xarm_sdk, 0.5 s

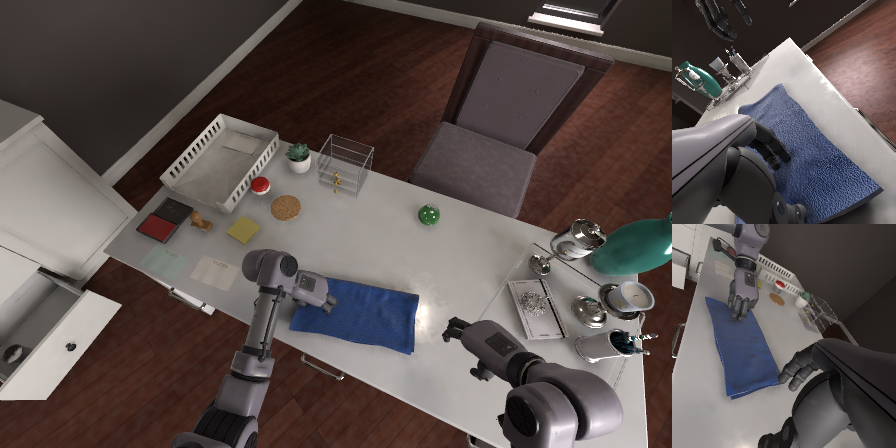R 355 -223 937, 0 0 -100, 76 64 0, 60, tips 15 9 125, 24 84 125, 5 84 125, -11 40 66, -27 37 60. L 427 115 779, 0 -4 -100, -1 100 -4, 50, tips 15 -15 124, 23 -79 125, 5 -79 125, -11 -40 66, -27 -37 60. Base. Head 12 60. Camera 225 14 1597, 49 10 -87, 21 -98 0
right.set_servo_cartesian([355.1, -222.5, 937.2, -179.8, -0.1, 130.1])
right.set_gripper_position(534)
right.move_thumb(15.5, 8.9, 124.5)
right.move_index(23.9, 84.1, 125.4)
right.move_middle(5.0, 84.2, 125.2)
right.move_ring(-11.3, 39.8, 66.3)
right.move_little(-27.0, 37.3, 59.9)
left.set_servo_cartesian([427.1, 115.0, 779.5, -178.0, 0.2, -179.6])
left.set_gripper_position(439)
left.move_thumb(15.2, -14.7, 124.2)
left.move_index(23.4, -79.0, 125.3)
left.move_middle(5.0, -79.3, 125.2)
left.move_ring(-11.3, -39.8, 66.0)
left.move_little(-27.0, -37.3, 59.6)
base.move(0.0, 0.0, 0.0)
head.move(11.9, 59.9)

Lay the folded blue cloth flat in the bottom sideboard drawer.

right.set_servo_cartesian([355.0, -222.6, 937.3, -179.8, -0.1, 130.1])
right.set_gripper_position(533)
right.move_thumb(15.6, 8.9, 124.5)
right.move_index(23.8, 84.7, 125.4)
right.move_middle(5.0, 85.0, 124.4)
right.move_ring(-11.3, 39.6, 66.6)
right.move_little(-27.0, 37.3, 60.2)
left.set_servo_cartesian([426.3, 113.8, 776.5, -177.8, 0.2, -179.6])
left.set_gripper_position(187)
left.move_thumb(15.9, -35.3, 120.5)
left.move_index(22.1, -67.6, 123.8)
left.move_middle(5.0, -68.0, 122.5)
left.move_ring(-11.3, -39.8, 61.3)
left.move_little(-27.0, -37.3, 56.2)
base.move(-0.1, -0.1, 0.0)
